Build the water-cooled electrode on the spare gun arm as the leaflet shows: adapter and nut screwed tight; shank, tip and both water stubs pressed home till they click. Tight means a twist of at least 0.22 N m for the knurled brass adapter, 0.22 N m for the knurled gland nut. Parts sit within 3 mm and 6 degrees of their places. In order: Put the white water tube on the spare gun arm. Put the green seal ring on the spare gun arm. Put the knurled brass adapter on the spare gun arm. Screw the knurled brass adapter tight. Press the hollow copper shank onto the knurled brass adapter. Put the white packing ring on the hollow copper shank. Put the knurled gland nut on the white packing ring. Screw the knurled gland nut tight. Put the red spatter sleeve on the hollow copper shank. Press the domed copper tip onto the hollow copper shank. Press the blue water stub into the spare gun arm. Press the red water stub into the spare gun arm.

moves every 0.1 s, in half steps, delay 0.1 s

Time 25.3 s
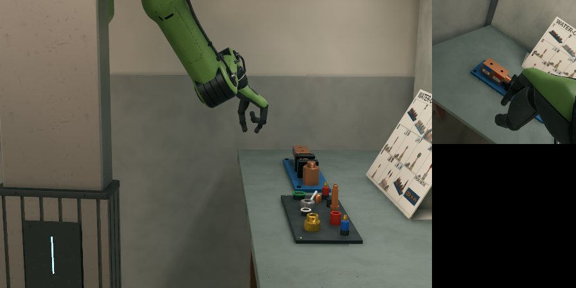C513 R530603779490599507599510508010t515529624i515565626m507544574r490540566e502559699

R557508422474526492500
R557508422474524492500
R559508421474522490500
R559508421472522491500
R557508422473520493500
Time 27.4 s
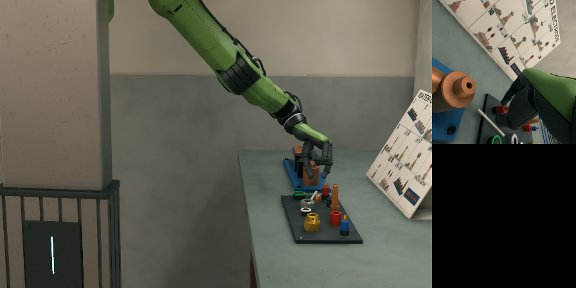C513 R570622720493588453595491470009t515531624i515565626m507544574r490540566e515550692

R499536503501500508500
R500532500501500508500
R500526500502498505500
R500520500502500504500
R500514500502500504500
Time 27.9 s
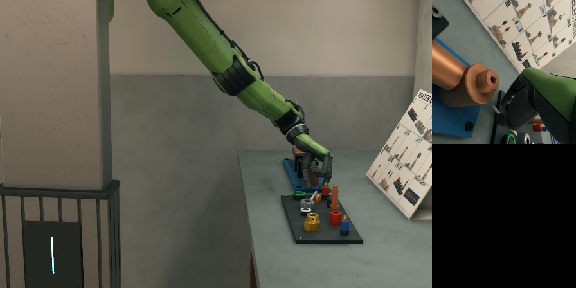C513 R569630721487588455596499471009t515531624i515565626m507544574r490540566e512551697

R501510502t500504499i500496499m500500499r500500499
R500506500t500502500i500498500m500499500r500501500
R500504500t500503499i500497499r500500499
R500502500500500500500t501506498i501494498m500500497r500500497
Rt501500500i500499500m499500500r500499500
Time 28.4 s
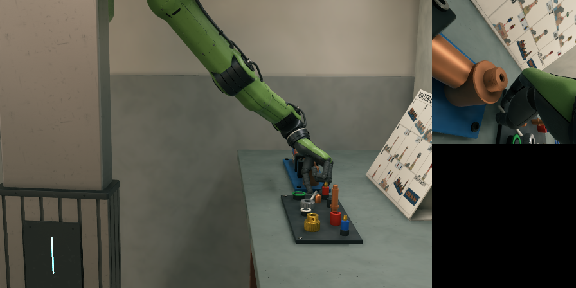C513 R570633721486588456596501471005t515533624i515562625m507543574r490541566e512552699

Rt500503500i500497500m500500499r500500499
Rt500499502i500501502m500500502r500500502
Rt499501501i500499501
Rt499502501i500498501
Rt500505500i501495500
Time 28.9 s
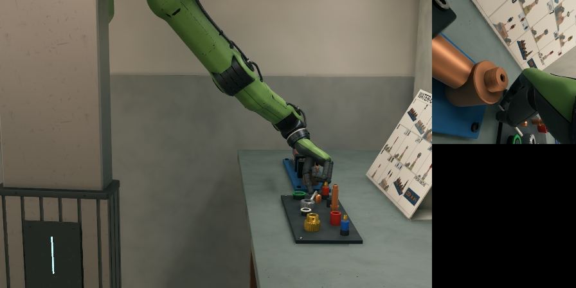C513 R570633721485588456596501471001t515536624i516560626m506543574r490540566e512552700

Rt500505500i501494500
Rt500505500i501494500
Rt500503499i500496498
Rt501507497i501492496m500500498r500500498
Rt501510496i501491496m500500497r500500497
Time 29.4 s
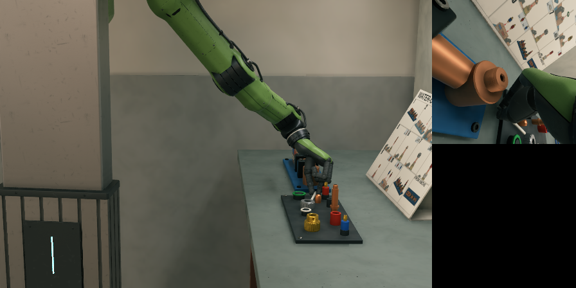C513 R570633721485588456596501471000t514538625i516554626m506543574r490540566e512552700

Rt502513496i502491496m500500497
Ri502489497m500500497r500500497
R500496500m500500497r500500497
R500490500499500498500
R498484501498500496500i502487496m500500497r500501497
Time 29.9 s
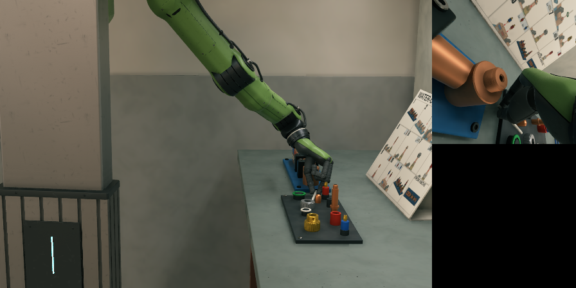C513 R570633721486588455596501471000t515540625i517555627m506544569r490540561e512552699

R497478499498500495500
R497470499499500492500m500500497r500501497
R498460501499500492500
R497452499496500491500i501488496m500500497r500501498
R497444499495500489500
